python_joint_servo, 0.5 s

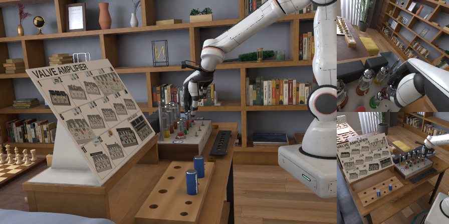R joints 33 -4 125 -55 40 70, 461 -343 895, 12 -2 -99, 18 -98 4, 15, tips 21 47 176, 34 82 178, 8 83 178, -15 61 80, -31 60 72. Torso joints 377. Base. Camera 699 1028 1178, -10 -98 -20, -99 12 -6
arm.servo_j([0.574, -0.066, 2.173, -0.958, 0.704, 1.224])
arm.gripper.move(0.015)
arm.move_thumb(0.021, 0.047, 0.176)
arm.move_index(0.034, 0.082, 0.178)
arm.move_middle(0.008, 0.083, 0.178)
arm.move_ring(-0.015, 0.061, 0.080)
arm.move_little(-0.031, 0.060, 0.072)
torso.move(0.377)
base.move(0.000, 0.000, 0.000)

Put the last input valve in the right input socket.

arm.servo_j([0.573, -0.065, 2.174, -0.960, 0.705, 1.227])
arm.gripper.move(0.030)
arm.move_thumb(0.021, 0.040, 0.176)
arm.move_index(0.033, 0.091, 0.178)
arm.move_middle(0.008, 0.091, 0.178)
arm.move_ring(-0.015, 0.061, 0.085)
arm.move_little(-0.031, 0.057, 0.077)
